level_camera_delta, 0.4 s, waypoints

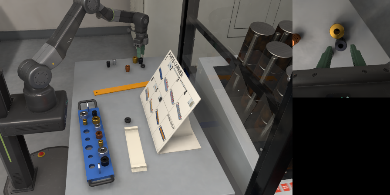R -19 758 1545, 0 100 0, 44 0 90, 42. Base. Camera 824, 1 58 82, 100 -2 0

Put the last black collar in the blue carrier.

R500538498
